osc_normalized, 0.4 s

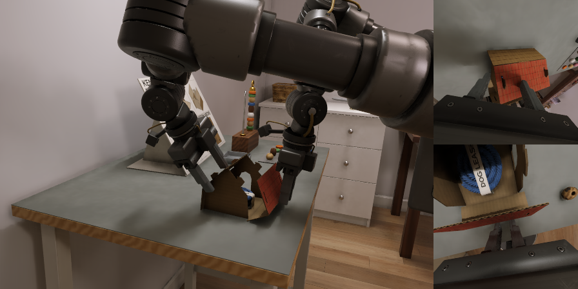R 375 54 35, 11 1 -99, 13 -99 0, 19. L 505 149 84, -30 -48 -83, 8 -88 48, 63. Camera 112 774 346, 51 -82 -25, -84 -54 4

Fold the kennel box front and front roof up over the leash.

[0.043, 0.005, 0.058, 0.021, -0.206, 0.001, 0.66, 0.000, 0.000, 0.000, 0.000, 0.000, 0.000, -0.14]
